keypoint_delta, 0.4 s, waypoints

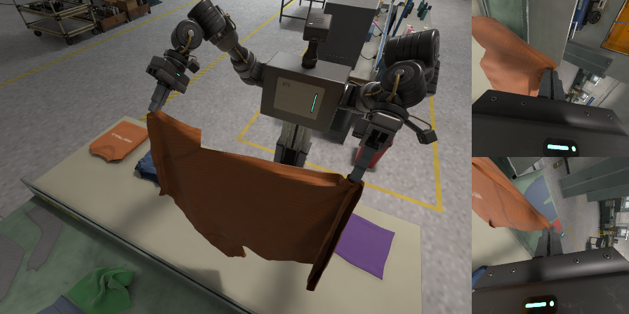R -211 389 555, -40 64 -66, -41 -77 -49, 3. L 252 388 325, -45 63 -63, -35 -77 -52, 2. Base. Camera 2016, 1 72 70, 100 -2 0

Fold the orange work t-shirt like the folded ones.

R499500501501503502497496497 L498499501502504502499497497 B500500500
